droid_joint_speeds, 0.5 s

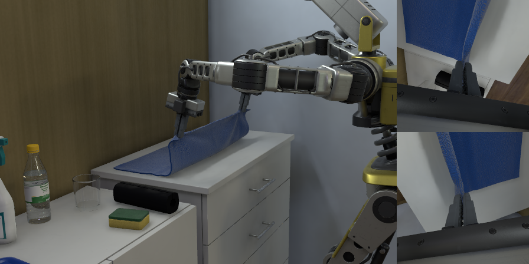R joints 112 36 -117 86 -81 68 136, 555 -201 987, 24 1 -97, 97 0 24, 4. L joints 102 50 -101 85 88 -78 -55, 554 297 987, 24 2 -97, -97 0 -24, 4. Torso joints 401. Camera -260 1643 1331, 47 -86 -21, -88 -48 -2

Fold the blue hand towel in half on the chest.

[-0.25, -0.27, 0.00, -0.59, -0.32, -0.52, -0.09, 1.00, -0.22, -0.32, 0.06, -0.57, -0.35, 0.57, -0.10, 1.00, 0.005]
